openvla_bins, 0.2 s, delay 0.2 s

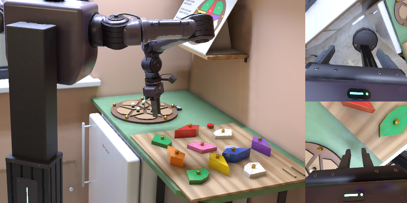R 17 47 1966, 10 96 27, -32 29 -90, 28. L -475 -336 1998, -5 95 31, 96 13 -24, 110. Base. Camera 755, 5 -95 -32

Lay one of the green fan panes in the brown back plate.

134 138 96 132 148 143 64 128 128 128 128 128 128 255 128 128 128
